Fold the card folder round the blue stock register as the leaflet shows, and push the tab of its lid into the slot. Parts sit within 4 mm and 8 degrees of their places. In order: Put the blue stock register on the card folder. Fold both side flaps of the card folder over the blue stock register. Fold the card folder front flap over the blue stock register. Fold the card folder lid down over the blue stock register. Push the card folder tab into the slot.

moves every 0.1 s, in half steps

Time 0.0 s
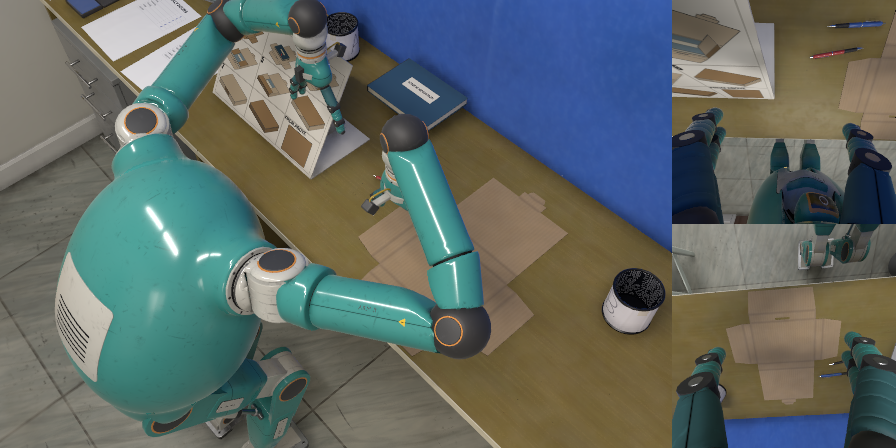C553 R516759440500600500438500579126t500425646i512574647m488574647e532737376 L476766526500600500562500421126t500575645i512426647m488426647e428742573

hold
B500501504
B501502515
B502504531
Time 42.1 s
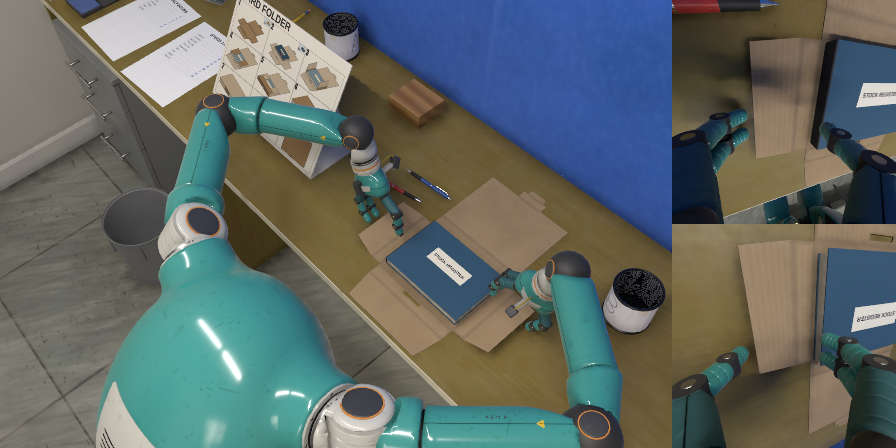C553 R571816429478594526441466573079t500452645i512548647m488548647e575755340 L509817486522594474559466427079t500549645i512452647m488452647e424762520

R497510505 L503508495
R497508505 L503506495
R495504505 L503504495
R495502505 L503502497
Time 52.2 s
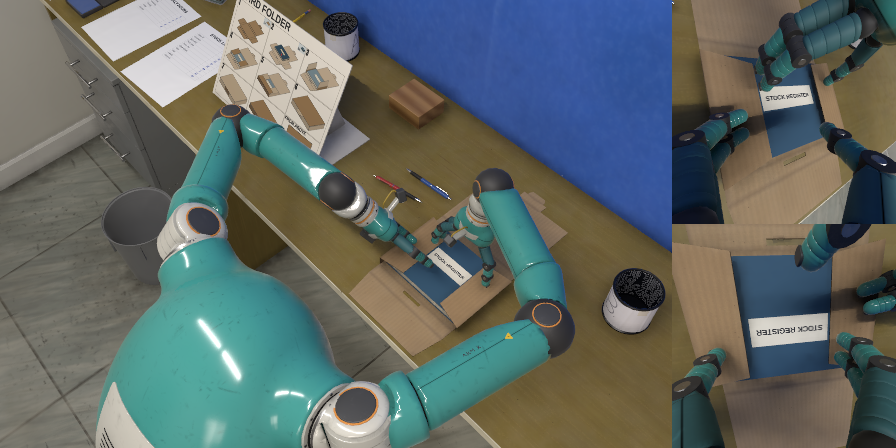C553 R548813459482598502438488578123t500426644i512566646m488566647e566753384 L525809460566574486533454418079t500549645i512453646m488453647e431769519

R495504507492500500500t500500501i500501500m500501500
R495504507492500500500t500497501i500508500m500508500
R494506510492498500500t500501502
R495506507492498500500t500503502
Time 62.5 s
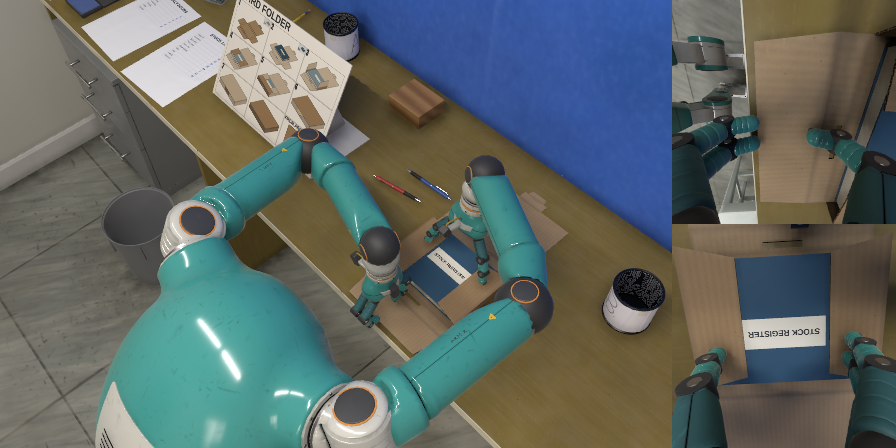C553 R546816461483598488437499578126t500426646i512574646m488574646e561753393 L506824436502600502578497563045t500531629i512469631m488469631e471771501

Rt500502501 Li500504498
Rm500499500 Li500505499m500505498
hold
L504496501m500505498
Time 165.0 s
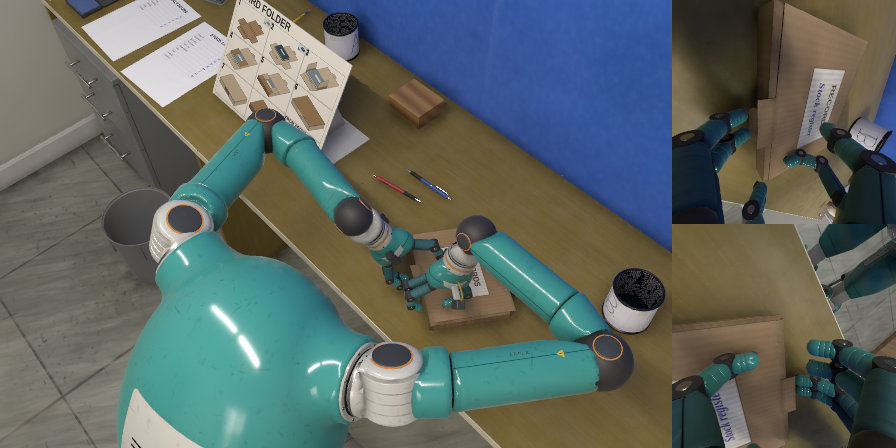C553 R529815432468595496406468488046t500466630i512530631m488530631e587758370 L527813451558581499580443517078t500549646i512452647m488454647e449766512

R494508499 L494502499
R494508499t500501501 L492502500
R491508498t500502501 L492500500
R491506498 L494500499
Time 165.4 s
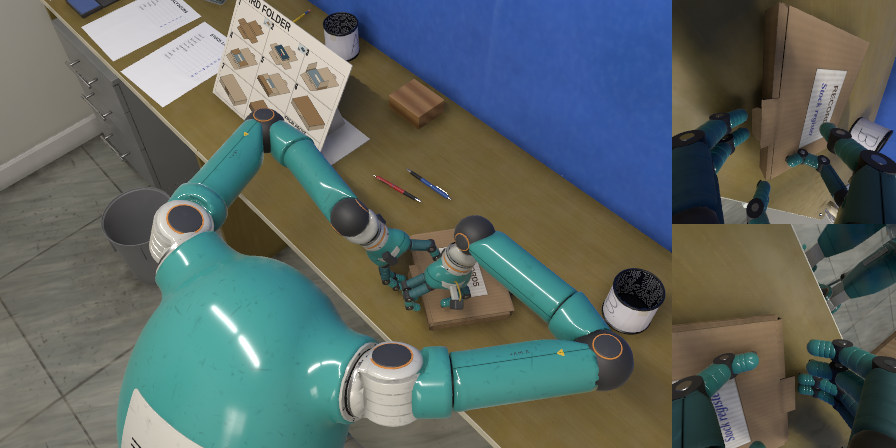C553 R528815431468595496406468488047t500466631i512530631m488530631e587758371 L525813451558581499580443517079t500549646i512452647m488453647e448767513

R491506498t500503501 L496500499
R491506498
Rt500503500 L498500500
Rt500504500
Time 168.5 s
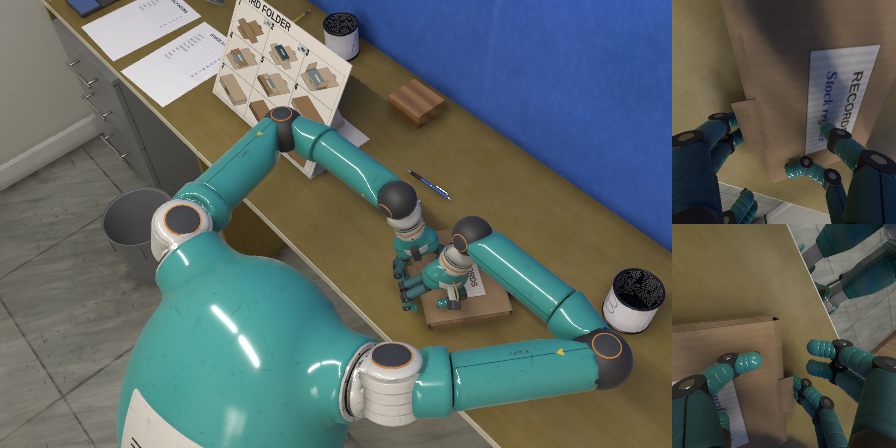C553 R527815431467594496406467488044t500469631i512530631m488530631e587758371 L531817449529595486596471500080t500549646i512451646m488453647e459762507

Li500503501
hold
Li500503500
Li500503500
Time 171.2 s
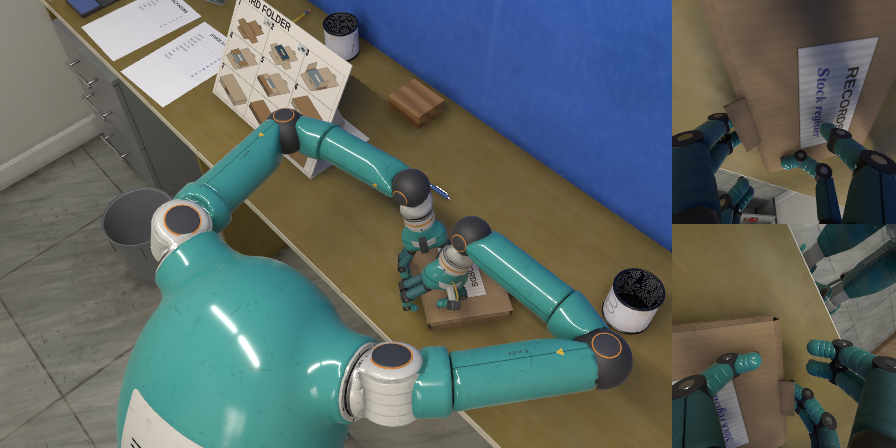C553 R527815431468595496406468488044t500469630i512530631m488530631e587758371 L533815449521595477597478497080t500549646i512451646m488452646e460762506

L504496501
L505496503500500498500i500507501m500504501
hold
Li500507500
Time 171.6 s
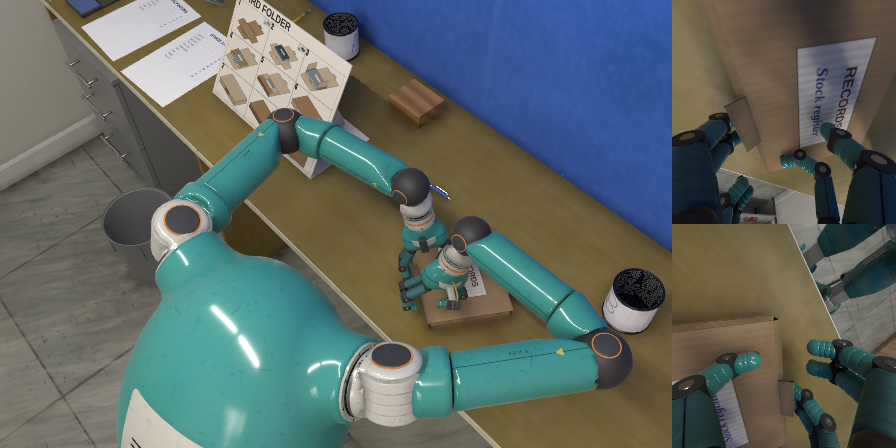C553 R527815431468595496406468488045t500468631i512530631m488530631e587758371 L533814449522595477597477497080t500549646i512452647m488452647e460762507

L504498501i500507500
hold
Lm500504500
hold
Rt500501501
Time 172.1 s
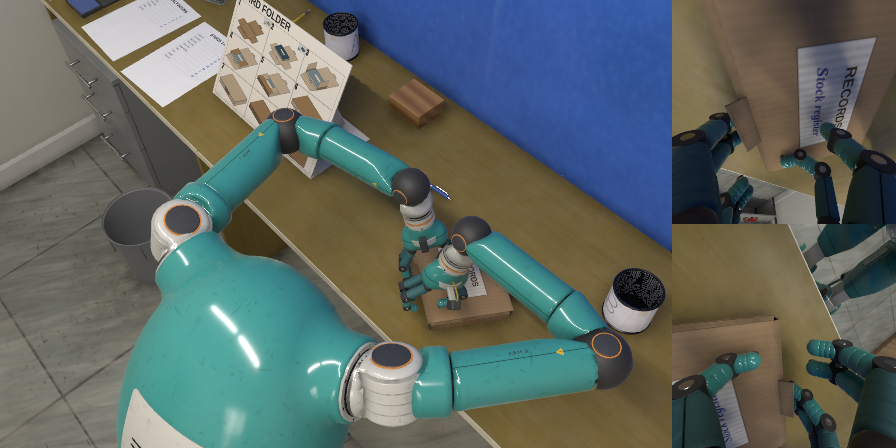C553 R527815431468595496406468488045t500468631i512530631m488530631e587758371 L533814449522595477597477497080t500549646i512452647m488452647e460762507

Li500507500
L502500502502500498500m500504499
L500500500i500508499
L498504500
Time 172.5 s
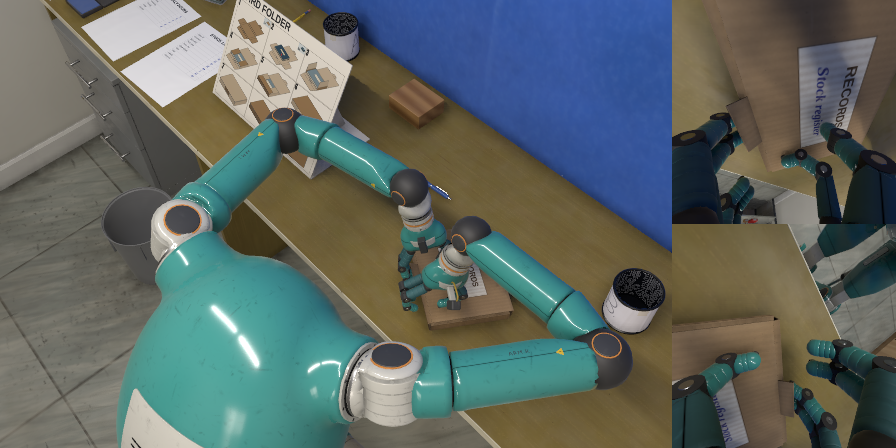C553 R527815431468595496406468488045t500468631i512530631m488530631e587758371 L533814449523595478597476497078t500549646i512453647m488454646e460762507

Rt500502500 L496506501500498498500
L490506500503494497500i500505500m500502500
L486506501505490495500m500501500
L485502506506488492500i500502500m500499500
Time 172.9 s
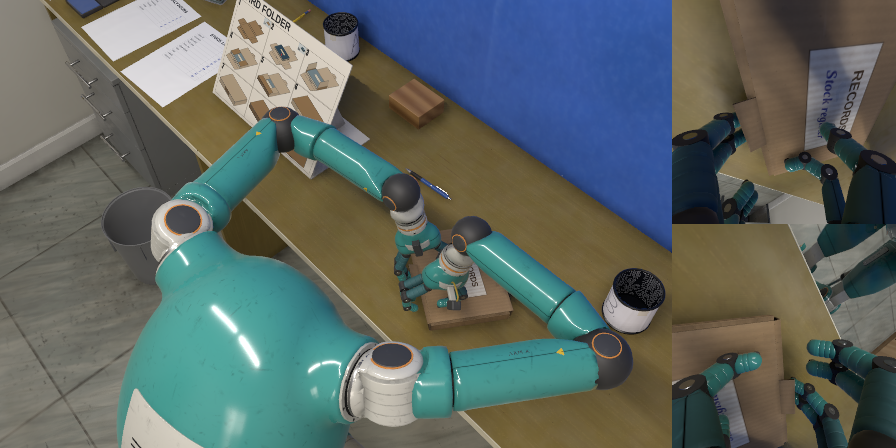C553 R527815431468595496406468488044t500469630i512530631m488530631e587758371 L531815449527594481596473501075t500549646i512457646m488455646e458762508

Rt500501501 L486500509506488492500i500500501m500498501
L486498511505490493500i500499500m500497500
L487498513505490493500i500498500m500498500
Rt500500501 L487498515505490493500i500497500m500499500
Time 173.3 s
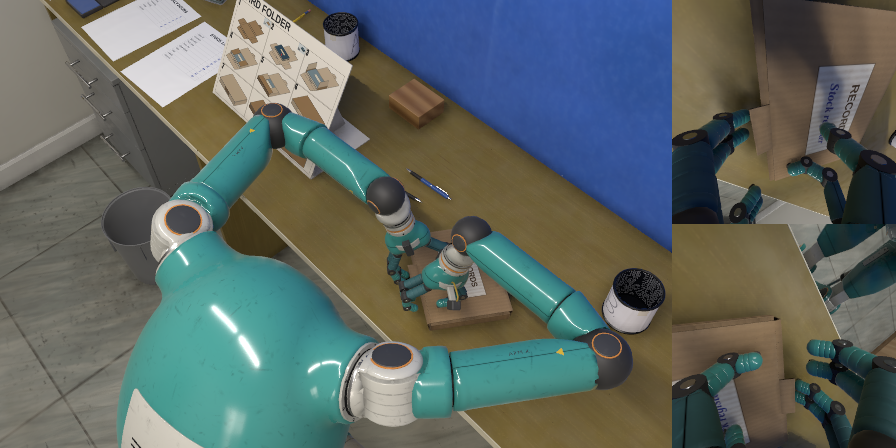C553 R527815431468595496406468488043t500470630i512530631m488530631e587758371 L528815452534593488594467508077t500549646i512456647m488453646e454761510

L489498515503492493500i500497500
L491498516503492495500i500497500
L494498518503492495500e487490507
Rt500499501 L498500519503494495500
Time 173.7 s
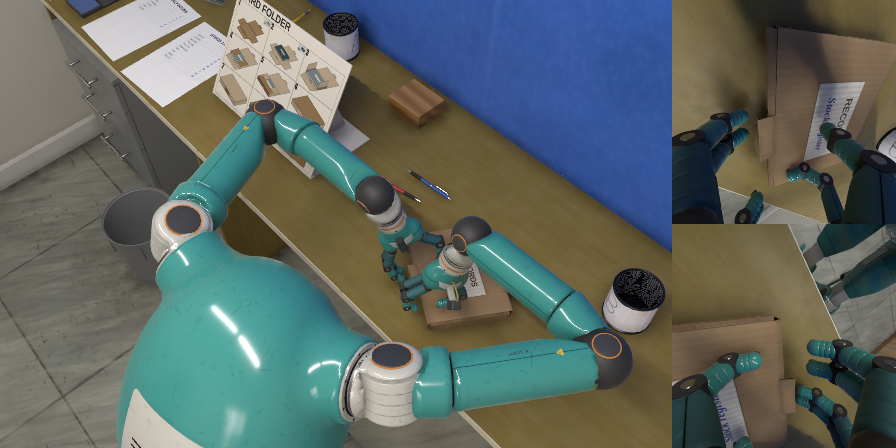C553 R527815431468595496406468488043t500470630i512530631m488530631e587758371 L526814456539592492592463513079t500549646i512453647m488452646e450760512

L500498518503494495500
L500498518503492497500
L498498519503492497500
Rt500499501 L499500521503494497500
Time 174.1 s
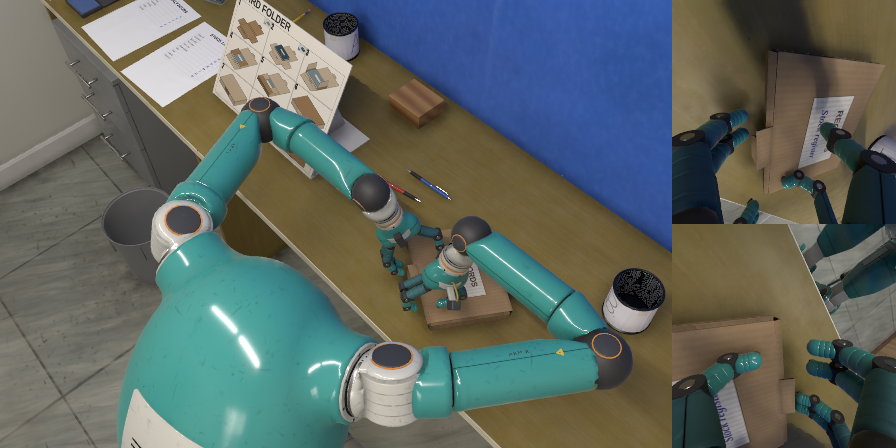C553 R527815431468595496406468488043t500469630i512530631m488530631e587758372 L526814460541591496590460517079t500549646i512453647m488452646e448760513

L499498523502494498500
L501498520502494498500
L502498518502494498500
L506500515502496500500
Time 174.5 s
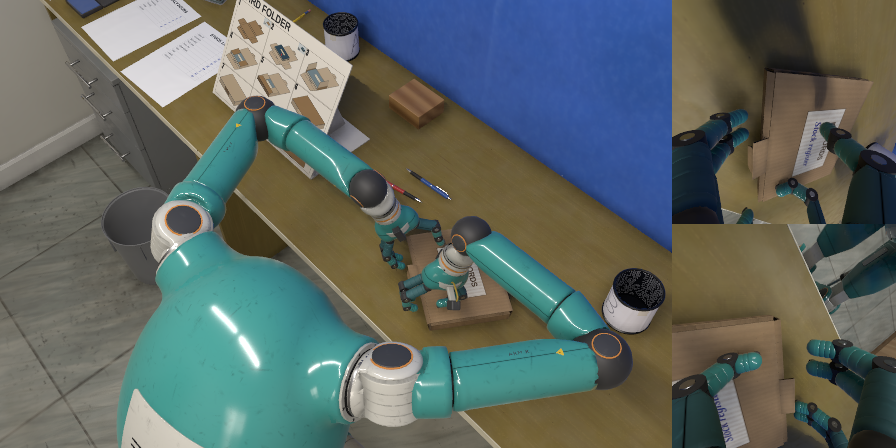C553 R527815431468595496406468488043t500469630i512530631m488530631e587758372 L526813464543590499588458520079t500549646i512453647m488452646e445760515

Rt500498501 L511500512502496500500
L512502508
L512502506500498500500
L511500504500498500500
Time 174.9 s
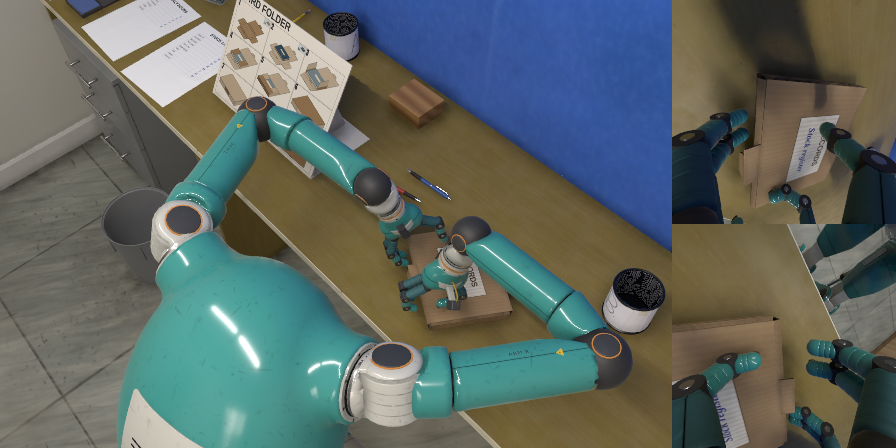C553 R527815431468595496406468488044t500469630i512530631m488530631e587758372 L528814466543590500588458522079t500549646i512453647m488452646e446760514

hold
L504500501
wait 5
L502500500
hold
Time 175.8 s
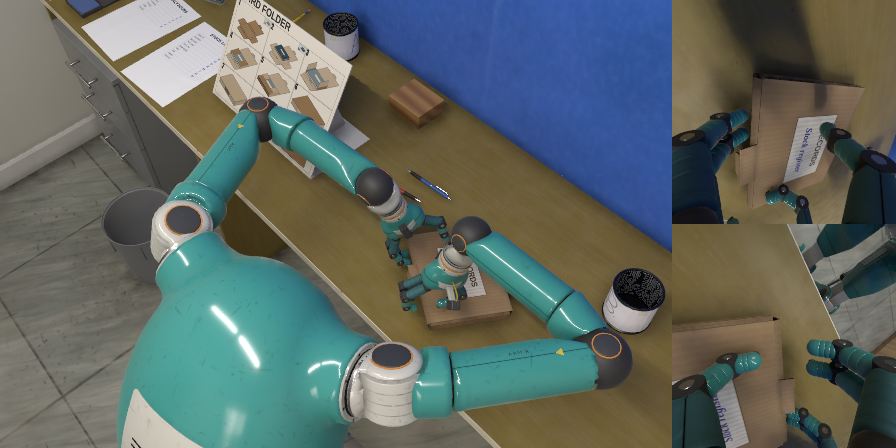C553 R526815431468595496406468488044t500469630i512530631m488530631e587758372 L529813466543590501588458522079t500549646i512453647m488452646e447760514

R498510498 L504500501
hold
R496510499
R493510497 L502500502
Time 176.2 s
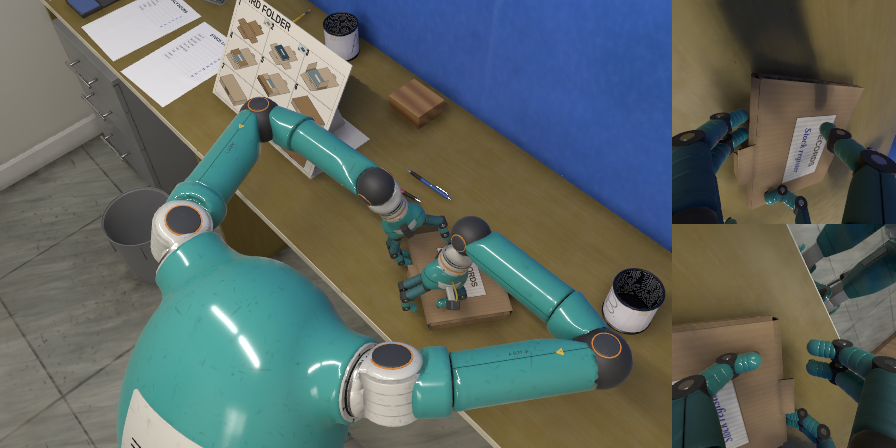C553 R526815431468595496406468488044t500468630i512530631m488530631e587758372 L530813466543590501588458522079t500549646i512453647m488452647e447760514

L504502501
R493510497t500500501 L504502501
L504502501
Rt500501501
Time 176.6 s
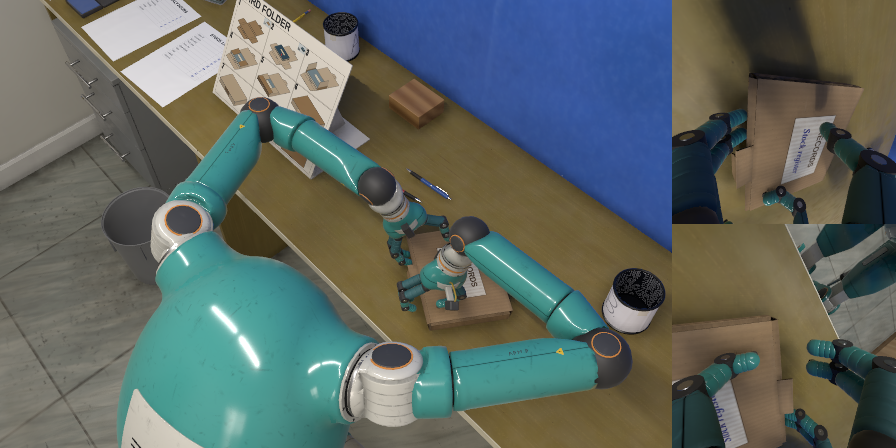C553 R526815431468595496406468488046t500467631i512530631m488530631e587758372 L530813466543590501588458522080t500549646i512452646m488451646e447760514

R493510497t500502501 L504502501m500502500
Lm500503500
R491510498 L504502501
Rt500503500 Lm500504501
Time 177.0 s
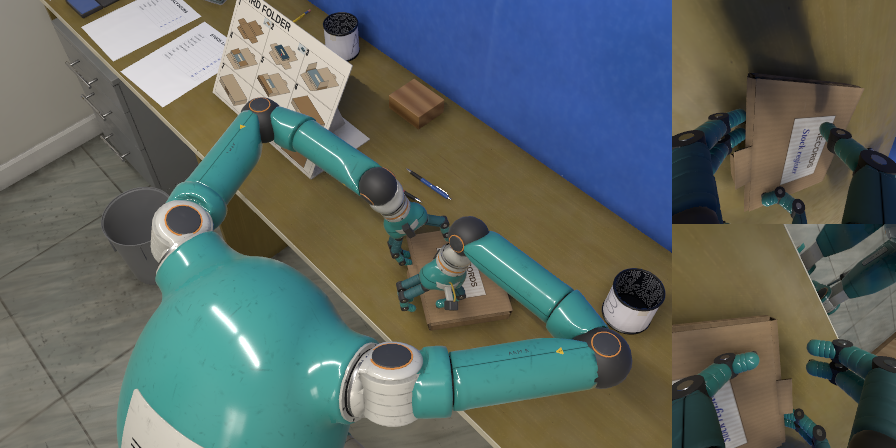C553 R525815431469595496406468488046t500466631i512530631m488530631e587758372 L531814466543590501588458522081t500549646i512451646m488450646e448760513

R491508498t500504500 Lm500505501
R491508498
R491508498t500504500 Lm500506501
Rt500504500 Li500502501
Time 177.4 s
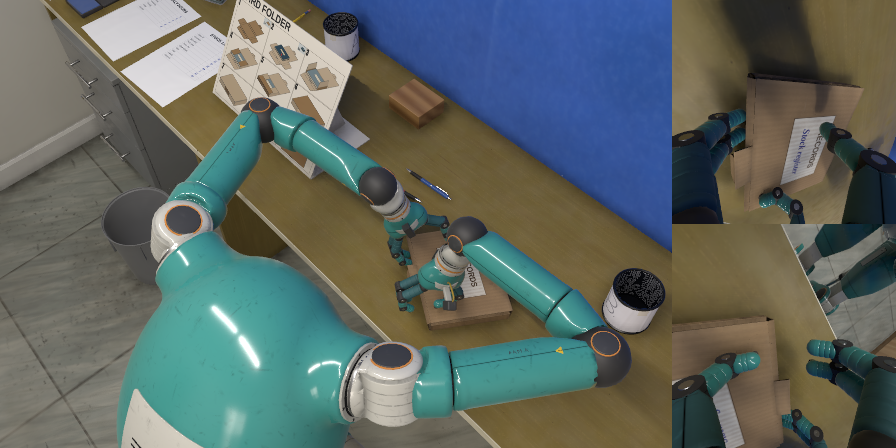C553 R525815431468595496406468488045t500468631i512530631m488530631e587758373 L530814466543590501588458522081t500549646i512451647m488450647e448760513

Rt500504500 Li500502500m500507500
Rt500504500
Lm500507500
Li500502500m500507500
hold
L506502501500500502500m500508500
L506502501499500504500
Rt500503499 L506502501497500507500
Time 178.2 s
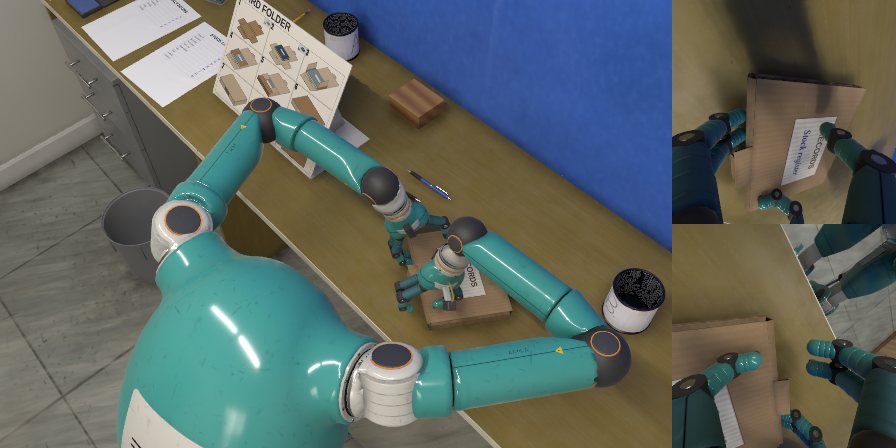C553 R525815431468595496406468488044t500469631i512530631m488530631e587758373 L531814466541591500589460522080t500549646i512452646m488451646e449760513

L508504500498500509500i500503501m500508501
L509504502498502511500m500509501
L506504501499502513500i500501500
Rt500501500 L506504501499502513500i500499500
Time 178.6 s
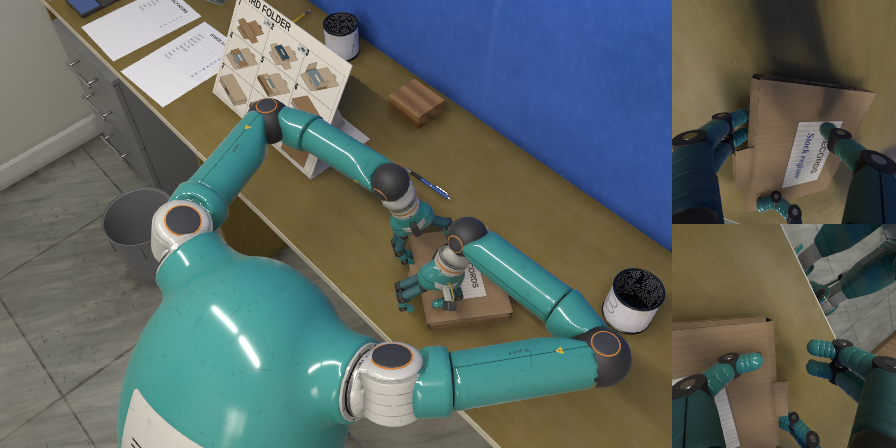C553 R525815431468595496406468488042t500470630i512530631m488530631e587758373 L531815466533594498592468521078t500549646i512454647m488453647e452759511

Rt500501501 L507506503499500513500m500506500
L506506501499500513500
Rt500501501 L506506501499502513500
Rt500500501 L506508499499502513500
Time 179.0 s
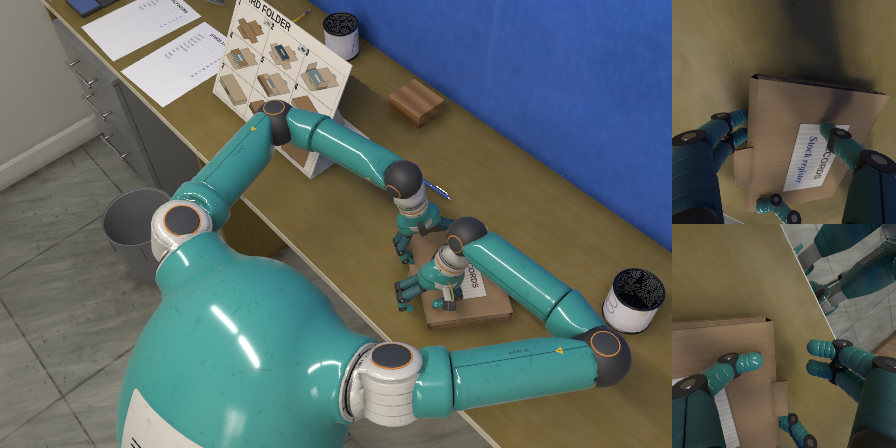C553 R525815431468595496406468488043t500470630i512530631m488530631e587758373 L532816466523597497595478520078t500549646i512453647m488453647e456759509

L506508499498502511500
L504506499500500508500m500506500
L504506499499500506500
Lm500505499
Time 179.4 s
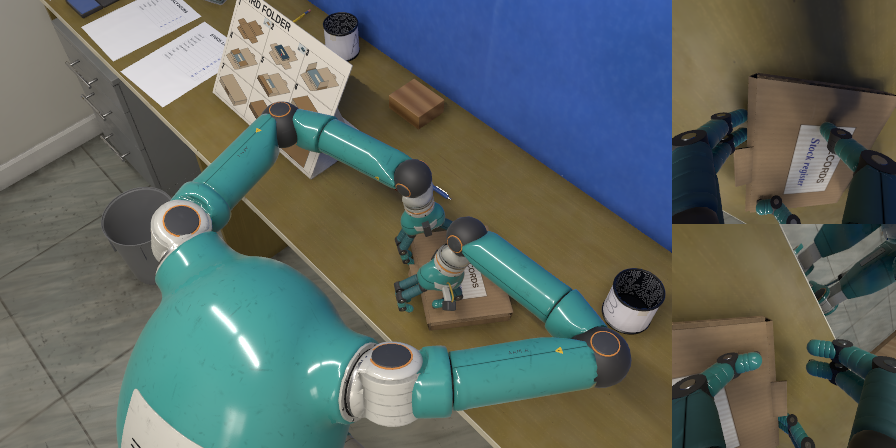C553 R524815431468595496406468488044t500469631i512530631m488530631e587758373 L532816466517598496597484519079t500549645i512453647m488453647e459758508

hold
hold
L502502500501504506500
L502496500502506508500
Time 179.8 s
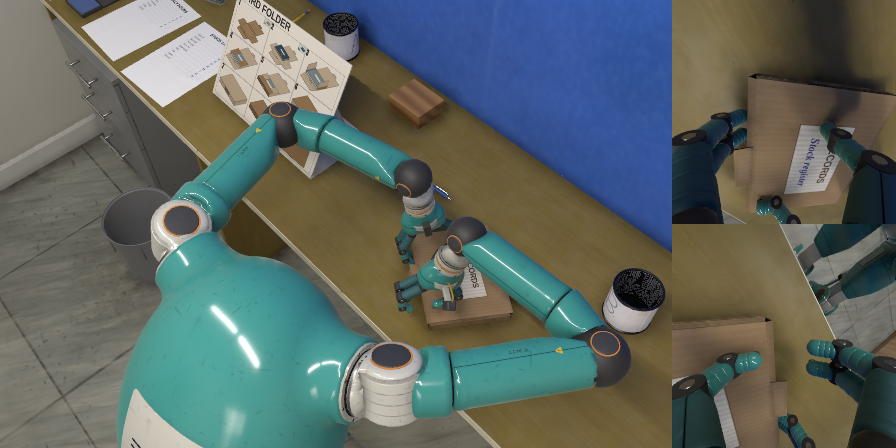C553 R524815431468595496406468488044t500469631i512530631m488530631e587758373 L532816466517599497597484518079t500549645i512453647m488453646e459758507

L502492500502506508500
L500488500501508506500m500505500
L498488500501508506500
Rt500499500 L498490500501506506500
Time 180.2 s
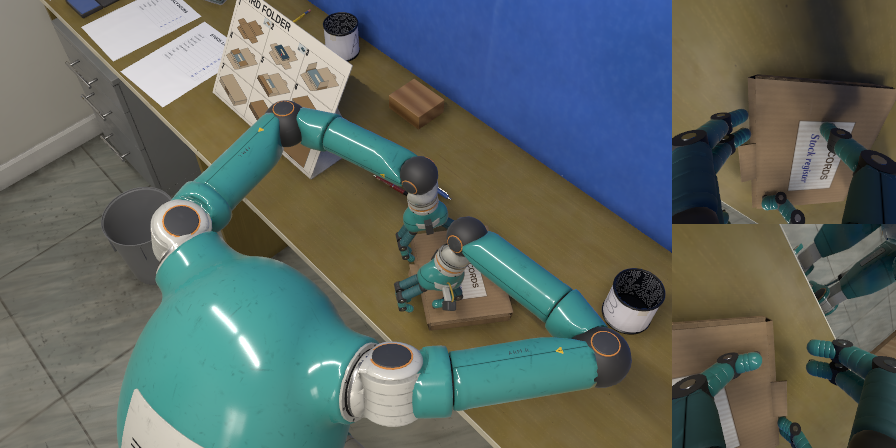C553 R524815431468595496406468488043t500469630i512530631m488530631e587758373 L532814466512599497598488513077t500549646i512453647m488456646e461756506

L500494500501504504500m500499501
Lm500496500
R498508498
Lm500497500
Li500499500m500498500
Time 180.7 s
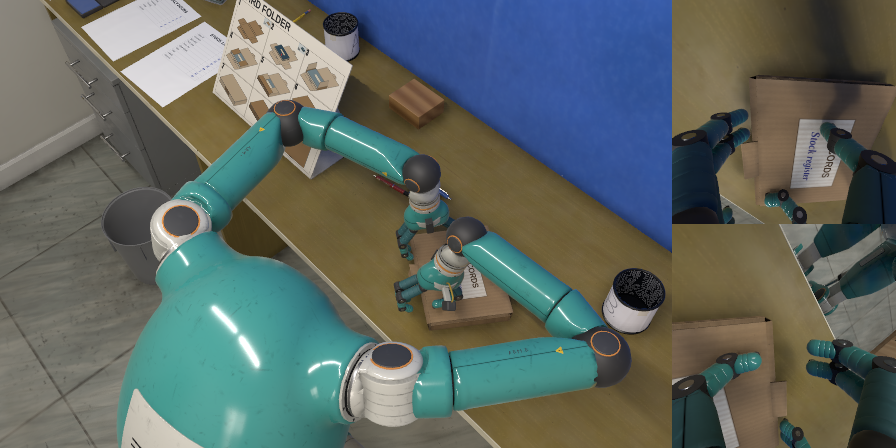C553 R524815431468595496406467488044t500469630i512530631m488530631e587759373 L532813466511599498599490511079t500549646i512453647m488453647e462756506

Lt500508500i500491500m500490500
Lt500528496i500474497m500472497
L500500500t500543488i500456488m500460491
Lt500543482i500456483m500455483
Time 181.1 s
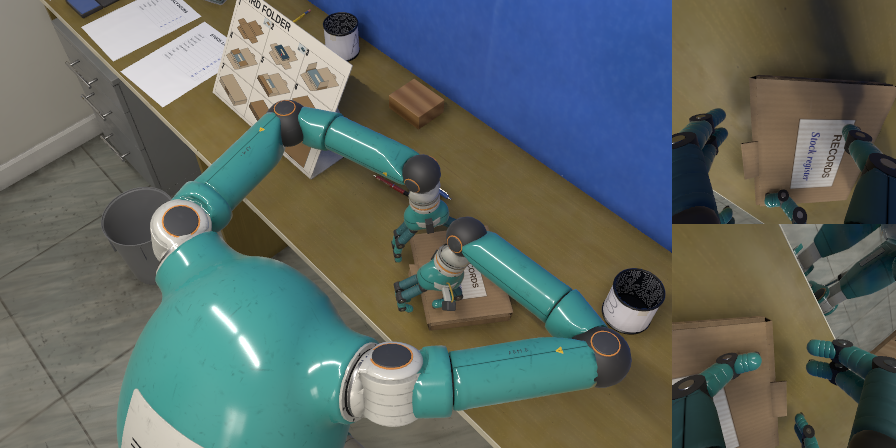C553 R524815431468595496406467488044t500469630i512530631m488530631e587759373 L532813466511599498599490511126t500581640i512421642m488422643e462756506

Lt500527484i500471486m500469484
Rt500500501 Lt500514489i500484489
Lt500504496
Lt500503496
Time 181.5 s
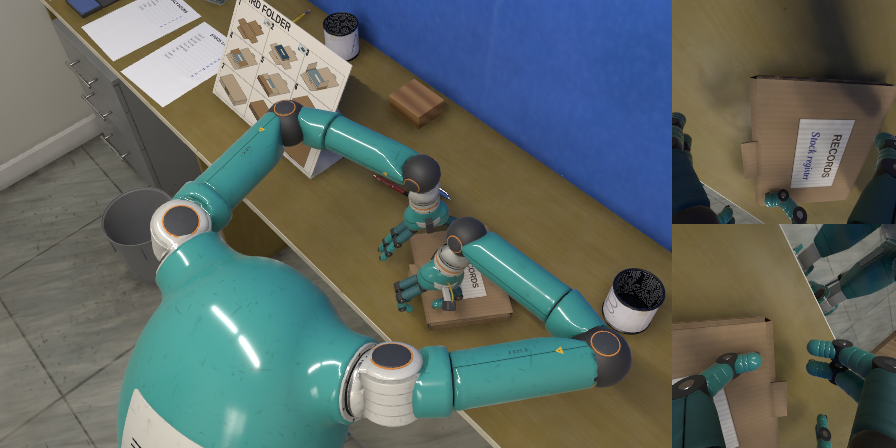C553 R524815431468595496406468488044t500469630i512530631m488530631e587759373 L532813466511599498599490511126t500600628i512399629m488398629e462756506

Lt500502497m500499499
Li500499499
L502502502
L507502503
L513502501500500502500
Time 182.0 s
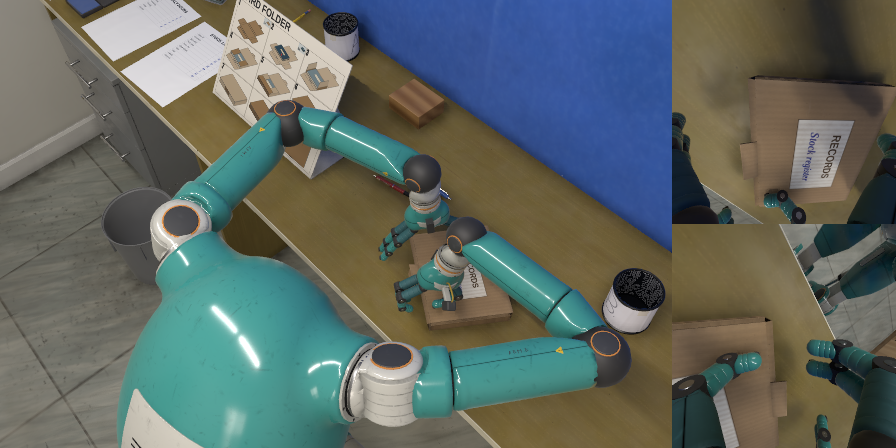C553 R524815431468595496406468488044t500469630i512530631m488530631e587759373 L533813466511599498599490511126t500601626i512399629m488398629e462756506

L516502500501500504500
Rt500499501 L518502500501500504500
L521504501501500504500
L519504502501500504500
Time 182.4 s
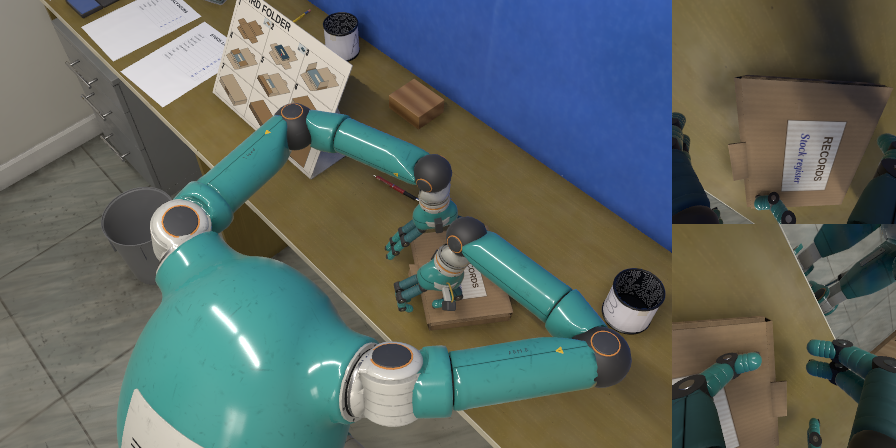C553 R524815431468595496406468488044t500469630i512530631m488530631e587759373 L536814467508600498599493511126t500601626i512399629m488398629e466756503

L519504502501500504500
L519504502501500504500
L517504502501500504500
L517506502501500504500
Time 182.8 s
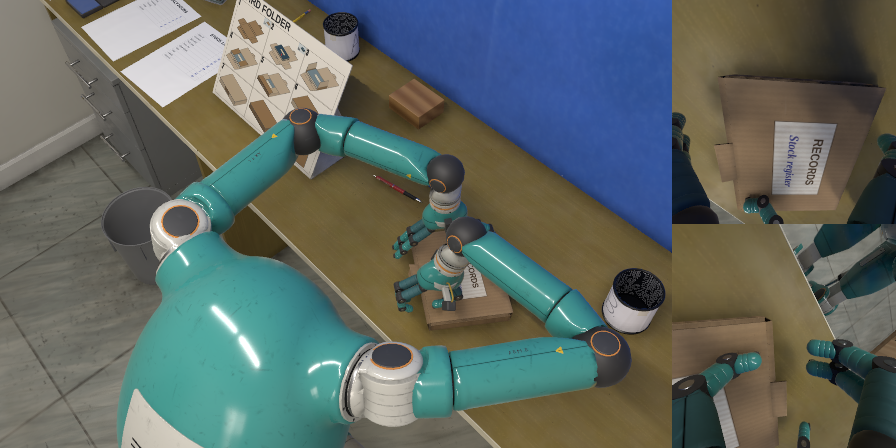C553 R524815431468595496406468488044t500469630i512530631m488530631e587759373 L540815467504600499599496511126t500601626i512399629m488398629e470756499

L517510502
L515514501498500502500
L513518501
L506520501
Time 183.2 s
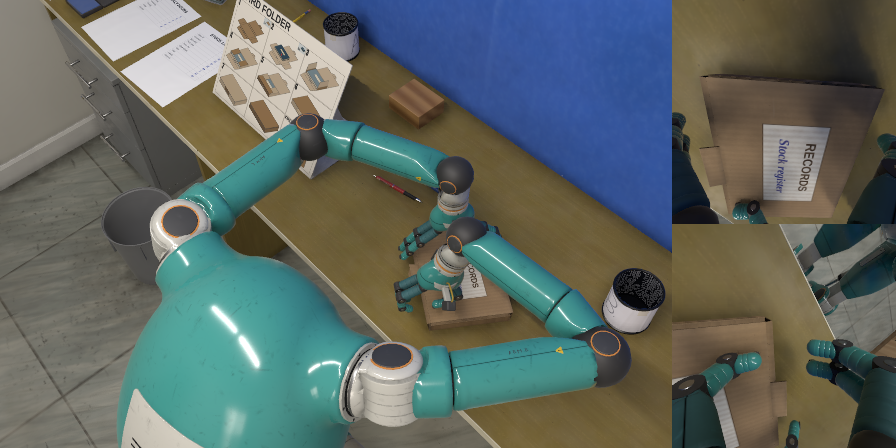C553 R524815431468595496406468488044t500469630i512530631m488530631e587759373 L543817467502600498599498511126t500601626i512399629m488398629e473757497

L502518500
L502512500
Rt500500501 L502506500
hold
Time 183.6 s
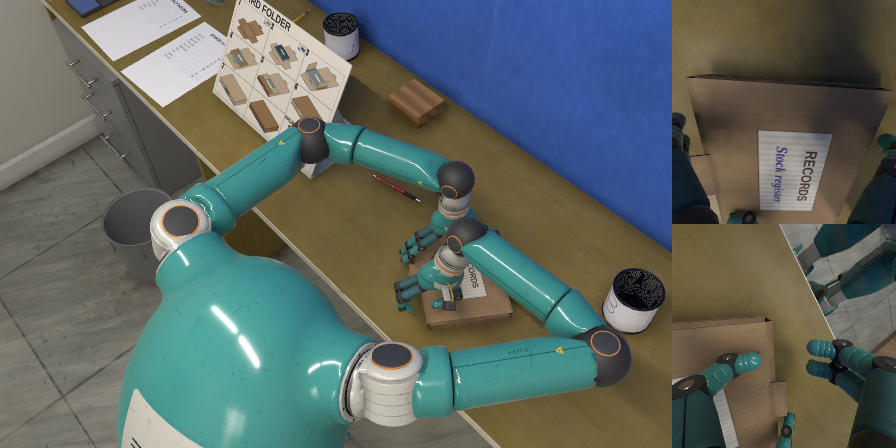C553 R524815431468595496406468488044t500469630i512530631m488530631e587759373 L544820467502600498599498511126t500601626i512399629m488398629e473759496

L500502500t500498502i500502501m500503502
Li500502502m500502502
Li500501501m500503502
Lt500498502i500502502m500501501
Lt500497503i500503502m500502501
Lt500498501i500501500m500500499
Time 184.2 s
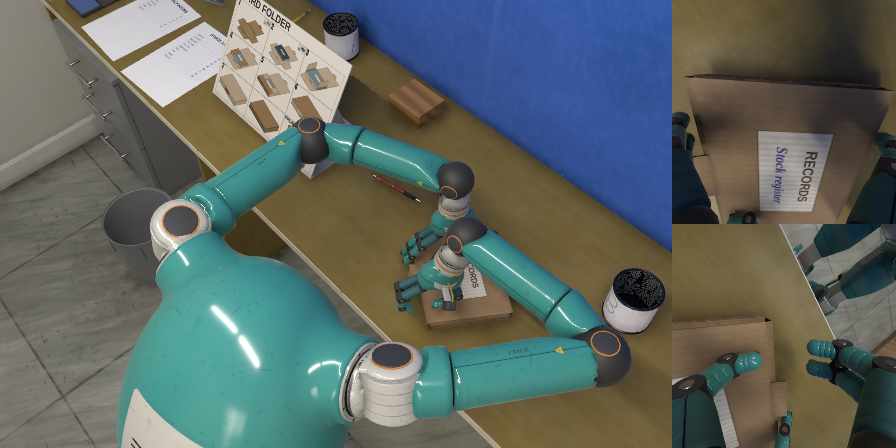C553 R524815431468595496406468488044t500469630i512530631m488530631e587758373 L544820467503600498599498511126t500599629i512402632m488401631e473759496

Lt500496503i500501501m500501501
Lt500495503i500502501m500502501
Lm500503502
Lt500496503
Lm500501501
Li500501501m500501501
Lt500496503
Rt500499501
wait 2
L498504500501500504500
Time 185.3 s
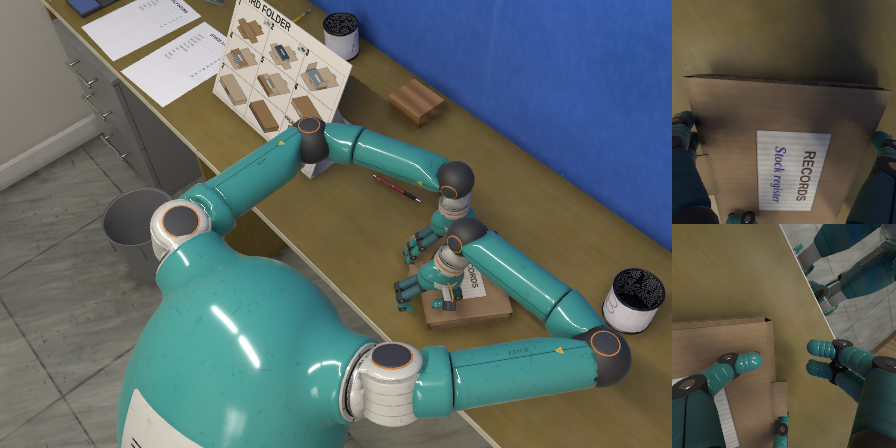C553 R524815431468595496406468488043t500469630i512530631m488530631e587759373 L544820467503600498599497511126t500597630i512405634m488405634e473759496

L500506502
L500506502499500504500
L500508500t500496503
L500508500499500504500t500495504i500502501m500501501
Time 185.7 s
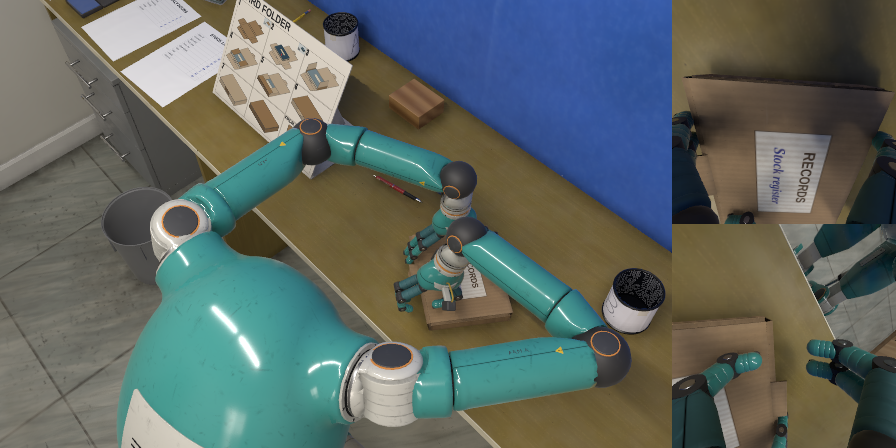C553 R524815431468595496406468488044t500469630i512530631m488530631e587759373 L544821467501600498599499511126t500597630i512405634m488405634e474759495

Rt500498501 L500508500t500494504m500502501
L500506500501502504500t500493505i500503502m500503502
Li500504502
L498506500t500492505i500505503m500504502
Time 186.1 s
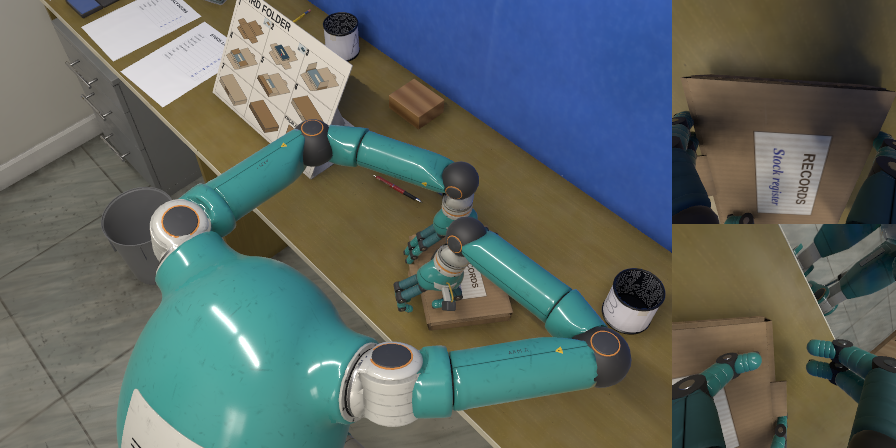C553 R524815431468595496406467488044t500469630i512530631m488530631e587759373 L544821467500600498599500511126t500596630i512405634m488405634e475759495

R498508498 Lt500491506m500504503
Lt500490507i500506504m500505503
Lt500490507
Lt500490507i500507505m500506504
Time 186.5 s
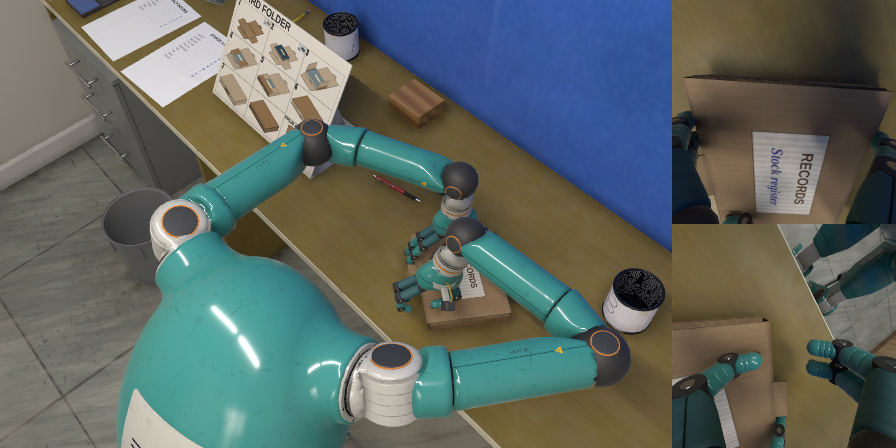C553 R524815431468595496406467487043t500470630i512530631m488530631e587759373 L544821467500600498599500511126t500594632i512407635m488407635e474759495

Lt500489507i500508505m500506504
R500508498 Lt500489507i500508505m500507504
L498508500t500486508i500510505m500509504
Lt500487508i500511505m500509504
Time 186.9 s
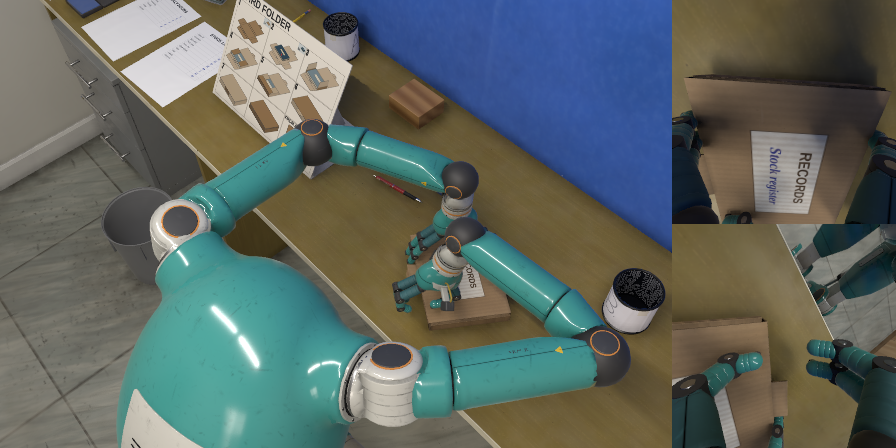C553 R524815431468595496406467487043t500470630i512530631m488530631e587759373 L544821467500600498599500511126t500593633i512409636m488409636e475759495

Rt500496501 Lt500491506i500507503m500505502
L500506500t500492506i500504502m500503502
R500508498
L498506500t500490506i500505502
Lt500492505i500504502m500503502
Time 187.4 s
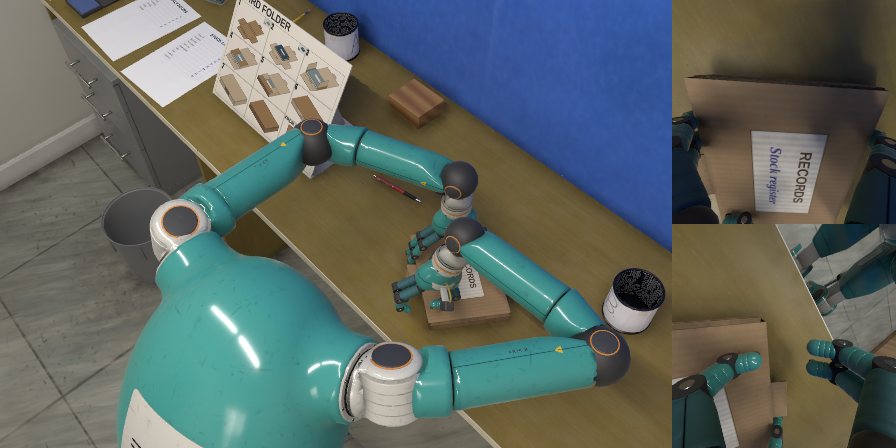C553 R523815431467594496406467487044t500469630i512530631m488530631e587759373 L544820467500600498599500511126t500593633i512411636m488410636e474759495

Lt500493504i500503502m500502501
Lt500494504
hold
hold
L500500500500500500500
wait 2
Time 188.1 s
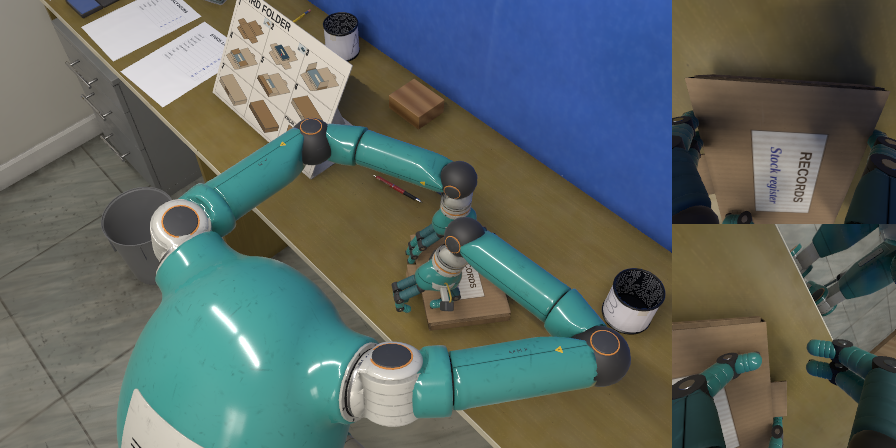C553 R523815431467594496406467487044t500469630i512530631m488530631e587759373 L544820467500600498599500511126t500594633i512410636m488410636e474759495

hold
L500500500500500500500
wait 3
Lt500496503
Lt500499500i500501500m500501500
Lt500501499i500499499m500499499
Lt500502498i500497498m500497498
Lt500503497i500496497m500495497
Lt500504496i500493496m500493496
Lt500505496i500493496m500493496
